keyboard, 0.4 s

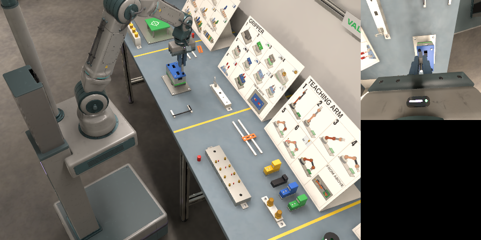R 8 1010 1272, 0 100 2, -92 1 -39, 9. Base. Camera 1160, 0 74 67, 100 0 0

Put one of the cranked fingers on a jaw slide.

> a15 f9 w5 x9
